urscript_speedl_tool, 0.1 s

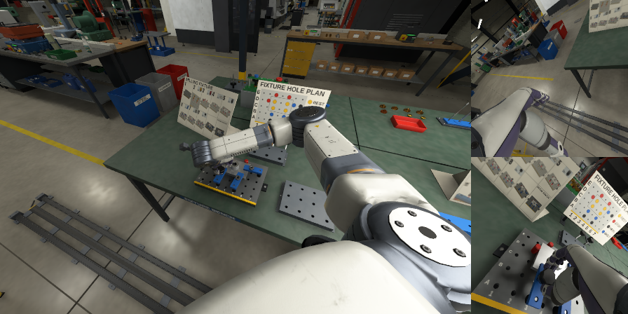R -67 545 442, 0 100 0, 46 0 89, 27, tips 13 25 124, 24 66 125, 7 68 125, -11 43 56, -22 42 51. L -579 281 24, 0 100 0, 47 0 -88, 96, tips 15 12 123, 21 -106 124, 4 -106 125, -13 -107 122, -28 -104 102. Base. Head -28 47. Camera 1497, 0 73 69, 100 0 0

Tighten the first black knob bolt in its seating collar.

speedl(in_tool([0.000, 0.000, 0.000, 0.00, 0.00, 0.00]), a=5) # right
rq_move(174) # right
set_thumb([0.004, -0.025, 0.001]) # right
set_index([0.001, 0.027, 0.000]) # right
set_middle([-0.001, 0.028, 0.001]) # right
set_ring([0.000, 0.000, 0.000]) # right
set_little([0.000, 0.000, 0.000]) # right
speedl(in_tool([0.000, 0.000, 0.000, 0.00, 0.00, 0.00]), a=5) # left
rq_move(0) # left
set_thumb([0.000, 0.000, 0.000]) # left
set_index([0.000, 0.000, 0.000]) # left
set_middle([0.000, 0.000, 0.000]) # left
set_ring([0.000, 0.000, 0.000]) # left
set_little([0.000, 0.000, 0.000]) # left
set_base([0.000, 0.000, 0.00])
set_head([0.00, 0.00])
